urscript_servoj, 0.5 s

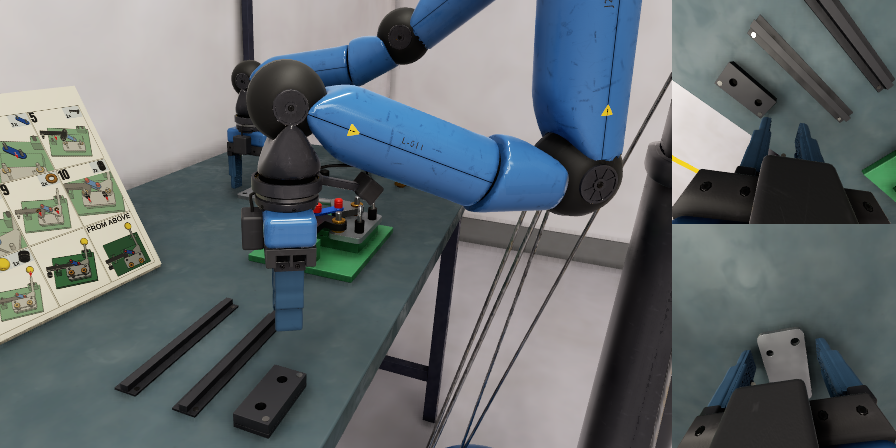R joints -9 43 37 0 -79 -80, 652 -125 26, 1 0 -100, 100 -1 1, 76. L joints 35 -15 125 0 -110 -1, 287 362 78, 1 0 -100, 57 -82 0, 32. Torso joints 782. Base. Camera 36 795 379, 38 -85 -37, -91 -42 3
servoj([-0.1561, 0.7425, 0.6479, 0.0005, -1.3850, -1.4027]) # right
rq_move(48) # right
servoj([0.6155, -0.2639, 2.1897, 0.0013, -1.9202, -0.0112]) # left
rq_move(168) # left
set_torso([0.782])
set_base([0.000, 0.000, 0.0000])

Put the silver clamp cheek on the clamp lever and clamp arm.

servoj([-0.1555, 0.7391, 0.6573, 0.0006, -1.3908, -1.4034]) # right
servoj([0.6145, -0.2621, 2.1892, 0.0013, -1.9219, -0.0101]) # left
set_torso([0.772])
